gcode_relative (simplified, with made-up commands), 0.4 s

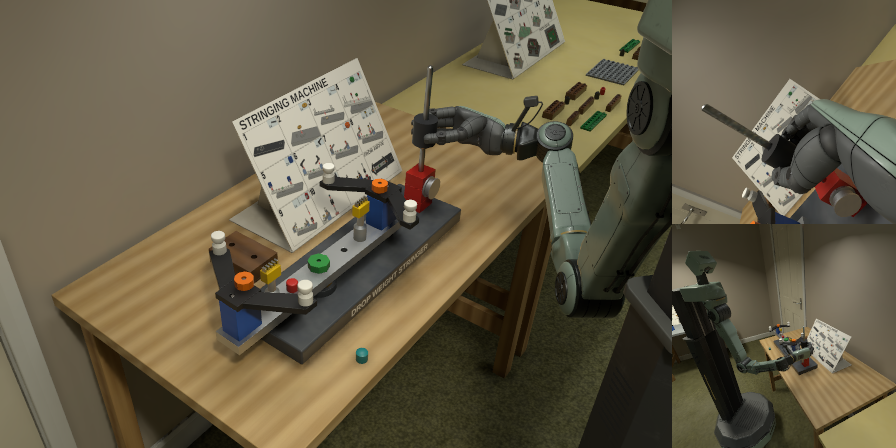R 595 159 228, -13 99 -3, 99 13 -7, 40, tips 15 27 148, 27 85 150, 5 87 150, -16 89 145. Base. Camera -584 579 895, 79 -15 -59, -19 -98 1

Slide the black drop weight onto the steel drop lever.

G91 G1 X-0.7 Y0.2 Z2.5 A0.0 B0.0 C0.0 S25.2
